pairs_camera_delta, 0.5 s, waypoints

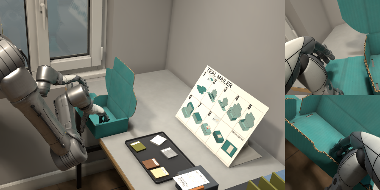R -233 143 1755, -20 84 50, 76 -19 63, 97, tips 9 -5 134, 25 107 135, 6 108 135, -11 108 132. L -317 -3 1939, 31 78 55, -53 62 -57, 74, tips 11 -7 134, 25 -98 136, 7 -98 135, -11 -99 132. Base. Camera 1775, 8 -87 -50

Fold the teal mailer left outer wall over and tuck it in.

R: position x=-1 y=+12 z=+4 rotation rx=-1.5 ry=-1.6 rz=+2.0 grip=+7 thumb thumb_x=+0 thumb_y=+1 thumb_z=+0 middle middle_x=+1 middle_y=+16 middle_z=+0 | L: position x=-76 y=+11 z=+22 rotation rx=+5.9 ry=-10.4 rz=-34.4 grip=-1 thumb thumb_x=-1 thumb_y=+2 thumb_z=-1 index index_x=+0 index_y=+1 index_z=+0 middle middle_x=+0 middle_y=+2 middle_z=+0 ring ring_x=+0 ring_y=+2 ring_z=+0 | base forward=+0 left=-1 turn_left=+0.0
